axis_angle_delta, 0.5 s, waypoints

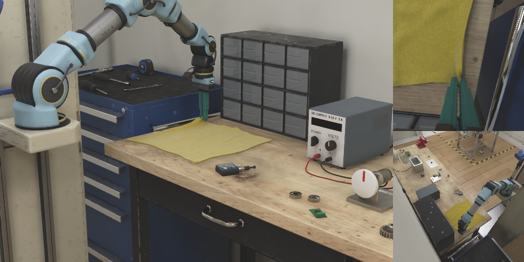R 813 -43 929, 1 0 -100, -3 100 0, 3. Camera -633 -1681 1501, 63 73 -28, 76 -65 -1

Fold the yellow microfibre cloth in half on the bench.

position: 0.5 -6.4 8.2; rotation: 0.50 -0.87 0.00 0.5; gripper: 0.4
